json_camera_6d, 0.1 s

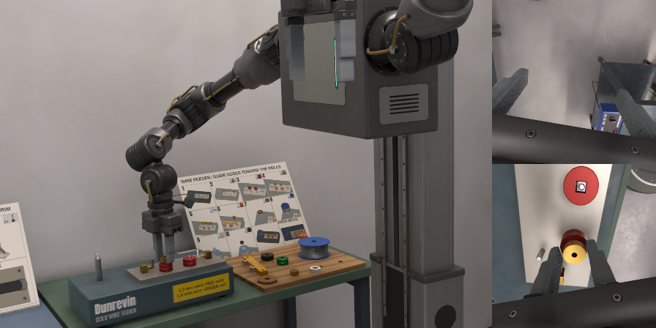R -214 245 1743, 5 98 17, 75 7 -66, 32. L 95 -119 851, 5 98 17, 41 13 -90, 110. Base. Camera 1417, -5 -98 -17
{"right": {"position": [-0.214, 0.245, 1.743], "rotation": [0.657, -0.160, 0.737, 0.752, 0.073, -0.655], "gripper": 0.032}, "left": {"position": [0.095, -0.119, 0.851], "rotation": [0.910, -0.116, 0.397, 0.410, 0.133, -0.902], "gripper": 0.110}, "base": [0.000, 0.000, 0.000]}

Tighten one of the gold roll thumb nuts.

{"right": {"position": [-0.214, 0.245, 1.743], "rotation": [0.210, -0.176, 0.962, 0.976, -0.014, -0.216], "gripper": 0.032}, "left": {"position": [0.095, -0.119, 0.851], "rotation": [0.910, -0.117, 0.397, 0.411, 0.133, -0.902], "gripper": 0.110}, "base": [0.000, 0.000, 0.000]}
